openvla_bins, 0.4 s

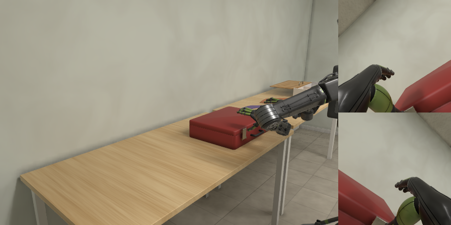R 653 -15 1782, -61 35 71, -39 -91 12, 96, tips 16 -9 123, 21 106 124, 4 106 125, -12 107 121, -28 104 102. L 432 46 1558, -61 33 72, 39 92 -9, 96, tips 15 8 123, 21 -106 124, 4 -106 126, -13 -107 122, -28 -103 103. Base. Camera 628, -2 -96 -26

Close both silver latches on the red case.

149 122 110 128 128 128 255 128 127 128 128 128 128 128 128 128 128 128 128 128 128 128 144 124 105 128 128 128 255 128 129 128 128 128 128 128 128 128 128 128 128 128 128 128 128 128 128
